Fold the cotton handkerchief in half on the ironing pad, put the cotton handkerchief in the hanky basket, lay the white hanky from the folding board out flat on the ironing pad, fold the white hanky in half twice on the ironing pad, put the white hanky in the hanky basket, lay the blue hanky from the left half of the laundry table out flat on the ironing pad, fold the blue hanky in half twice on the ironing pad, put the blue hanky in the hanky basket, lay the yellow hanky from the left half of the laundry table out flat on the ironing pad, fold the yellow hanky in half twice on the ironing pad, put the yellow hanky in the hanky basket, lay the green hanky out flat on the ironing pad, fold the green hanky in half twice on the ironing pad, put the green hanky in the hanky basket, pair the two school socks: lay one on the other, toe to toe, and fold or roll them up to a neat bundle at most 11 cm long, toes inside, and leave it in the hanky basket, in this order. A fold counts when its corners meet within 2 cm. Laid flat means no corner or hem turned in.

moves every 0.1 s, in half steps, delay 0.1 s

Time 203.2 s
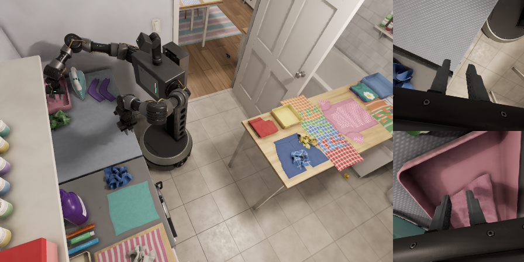C556 R273830531471596501409473468024e321742581 L423809449500600500577500564028e474718422

R451522507479478504500e485546565
R450534509485486504493
R454544511
R461548510497498501497
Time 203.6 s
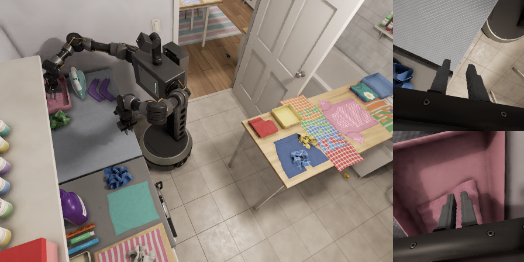C556 R263835533469594486415466460008e319751589 L423809450500600500577500564028e474718422

R469542506500500500500
R481534505
R488526502
R494514499
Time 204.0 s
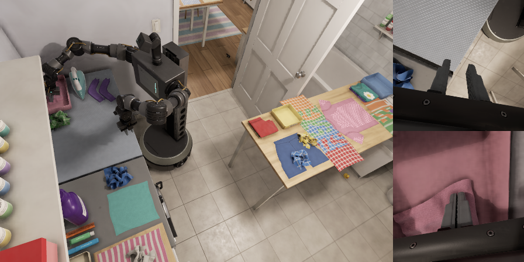C556 R258843534469594486415466460001e318755586 L423809449500600500577500564028e474718422

R494504498
R494502498
R491502496
R489502495
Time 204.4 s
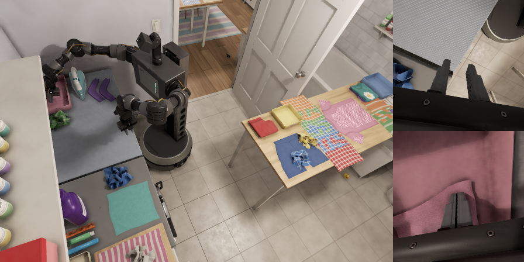C556 R257844534469594486415466460001e318757585 L423809449500600500577500564028e474718422

R491502496
R492502494
R490502493
R490502493
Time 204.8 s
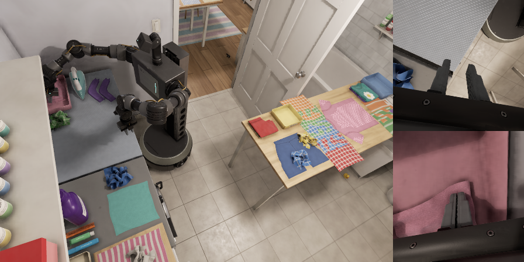C556 R255845533469594486415466460001e318757583 L423809449500600500577500564028e474718422

R491502496
hold
R496502498
hold
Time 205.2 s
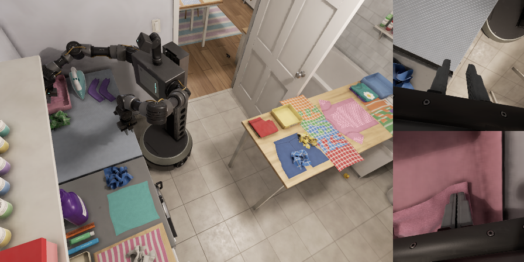C556 R253845532469594486415466460001e319758580 L423809449500600500577500564028e474718422

R498502499
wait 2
R498494499
R498488499
R500484500
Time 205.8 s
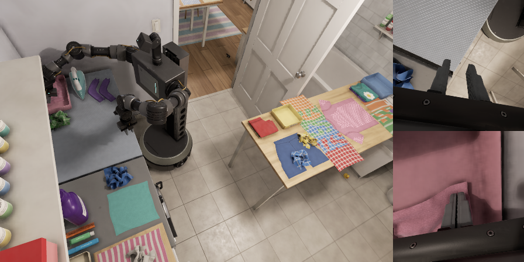C556 R253844532469594486415466460001e319758580 L423809449500600500577500564028e474718422

R503480499
R509472499
R518464499
R529452499500502500500
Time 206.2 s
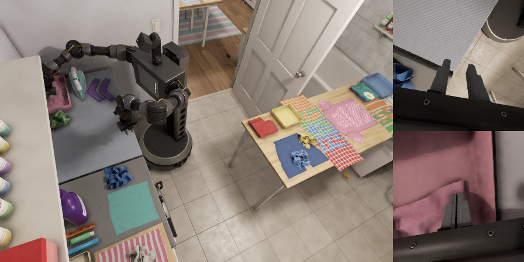C556 R253840532469594486415466460001e319755581 L423809449500600500577500564028e474718422

R538442499499508497509
R543444497499518493500
R545456497498528488515
R544464495497532486500
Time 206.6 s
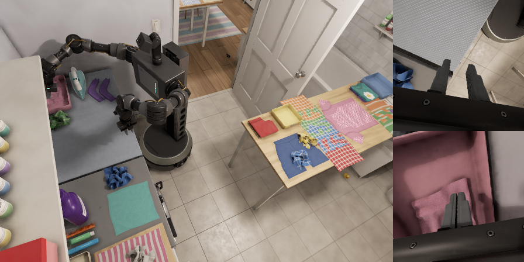C556 R260830531470594487412467466001e319748586 L423809449500600500577500564028e474718422

R541470496498532484508
R541470496496532485500
R543470497497532486500
R539472495497530486500
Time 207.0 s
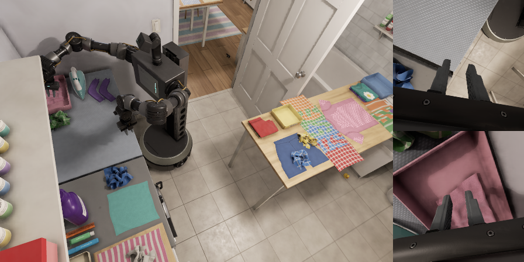C556 R269823530477597490404476488023e320744585 L423809449500600500577500564028e474718422

R535474495498526488507
R526482496499520491500
R519488497499514493500e504484495
hold
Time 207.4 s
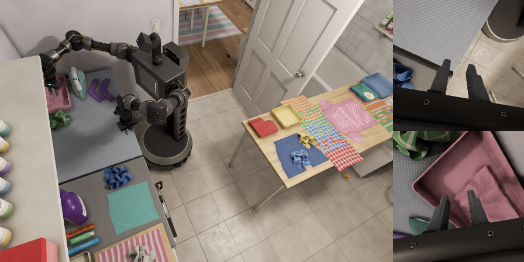C556 R277817529483598493402484508030e321740584 L423809449500600500577500564028e474718422

hold
hold
hold
R520496500501508498500
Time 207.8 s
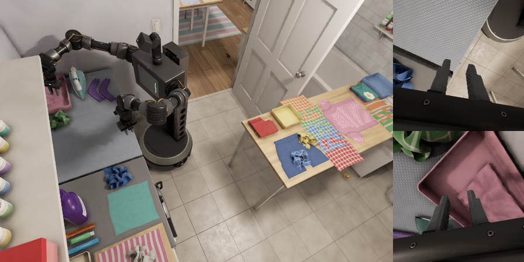C556 R277817529484598492402485510030e321740584 L423809449500600500577500564028e474718422

R545492497501518498500e505484509
R568486494500526496500e509472510
R584484492499532493504e511464509
R590484493499536491500e510468507
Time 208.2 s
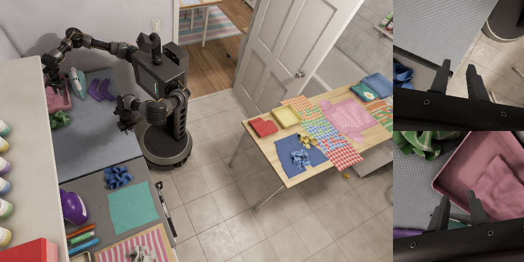C556 R287815528486599495404487523030e322737586 L423809449500600500577500564028e474718422

R592486494501538492500e512468498
R590488493501536492500e512470497
R590486493499536491500e513468495
R590484493499536491500e514468493
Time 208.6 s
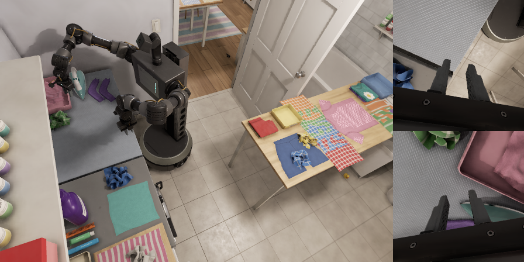C556 R308812526490599498414493550034e325729586 L423809449500600500577500564028e474718422

R593484492500536489500e513474490
R593486492500536489500e514472487
R591486491501536492500e516468487
R585486490501534492500e515474485
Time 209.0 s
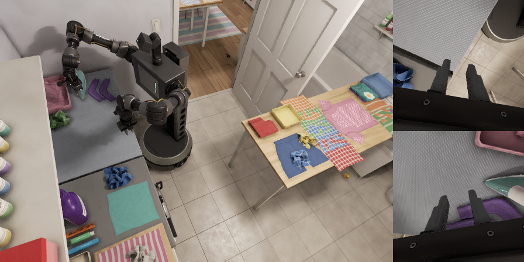C556 R324809525495600499427497569034e327724585 L423809449500600500577500564028e474718422

R577488494501530492506
R557490494501522494500
R536494496500514496500
R519498497499508497500
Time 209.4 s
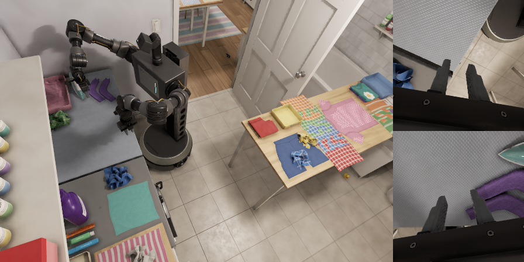C556 R338807523499600500441499581040e330720582 L423809449500600500577500564028e474718422

R509498499
hold
hold
hold
hold
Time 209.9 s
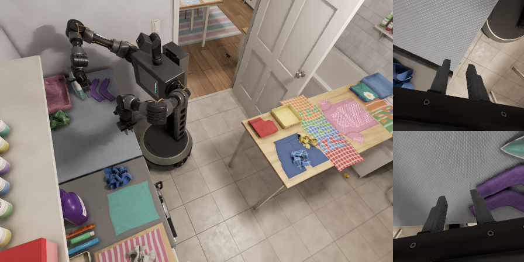C556 R340807523500600500443500582040e330720582 L423809449500600500577500564028e474718422

hold
B500500502
B500500507
R500500500 B500500514
B500500522
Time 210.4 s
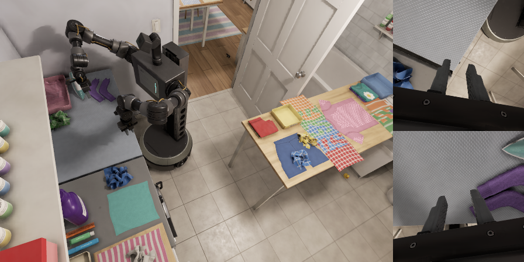C556 R340807521500600500442500581040e329720579 L425809449500600500576500566028e477718422

R501500498 B500500530
L503500499 B500500537
L503500499 B500500544
R501500498 B500500550
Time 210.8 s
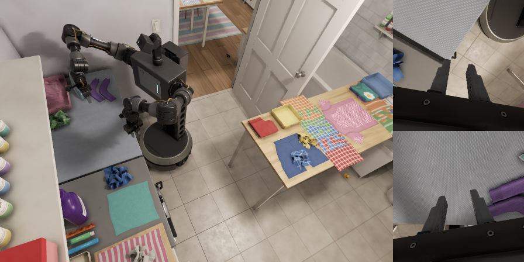C556 R345807507500600500433500575040e328720563 L437809444500600500568500573028e492718423

B500500556
L503500499 B500500562
R503498500 B500500567
B500500571
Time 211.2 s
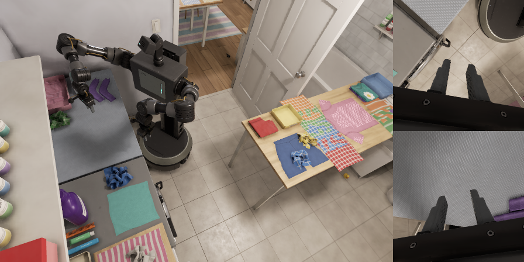C556 R354807487500600500422500563040e328720544 L456809440500600500556500583028e509718427

B500500575
B500500578
B500500579
R500500500500498500500 B500500583
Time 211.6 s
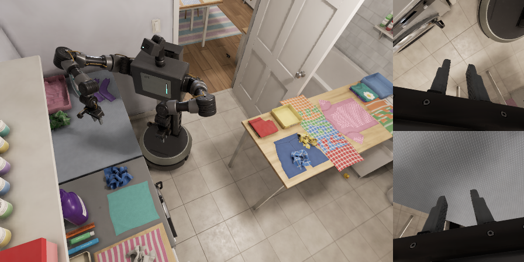C556 R374807463500600500410500544040e335720513 L483809440500600500535500594028e537718439

B500500584
B500500584
B500500584
B500500583
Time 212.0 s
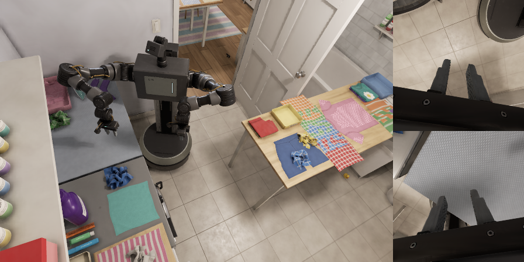C556 R401807441500600500402500519040e350720480 L512809447500600500511500599028e565718460

B500500581
B500500577
B500500575
B500500570
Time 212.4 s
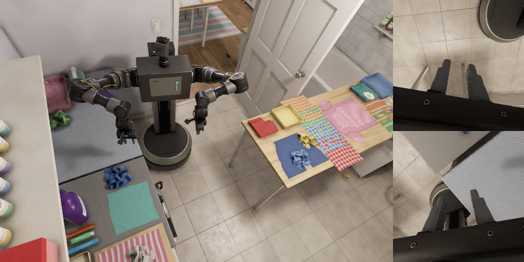C556 R434807427500600500400500492040e379720448 L540809462500600500484500599028e590718492

B500500566
B500500562
B500500556
B500500551
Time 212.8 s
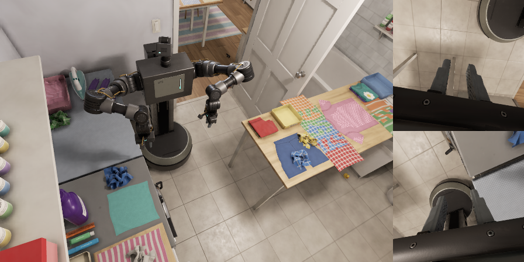C556 R457807422500600500403500475040e396720436 L555809475500600500467500594028e598718510

B500500543
R498500500 B500500537
R496500499 B500500530
R496500499500502500500 L498500498 B500500523
